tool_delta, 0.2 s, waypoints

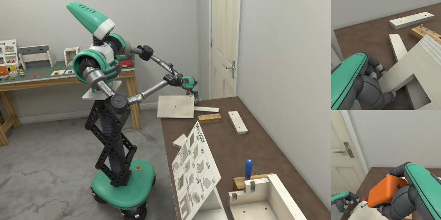R 98 704 1619, 9 68 73, 99 -13 0, 34, tips 4 18 123, 23 66 125, 8 70 125, -10 43 55, -22 42 51. L 132 942 1829, -9 82 -57, -99 0 16, 20, tips 15 -23 124, 15 -72 125, 7 -45 63, -10 -43 56, -22 -42 50. Base. Camera 971, -4 48 88, 100 8 0

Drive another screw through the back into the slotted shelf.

R501499499500500500485t510536490i498484494m497482493r500499501l500500500 L500500500500500500485t506462484i506540482m500500500r500500500l500500500 B500500500
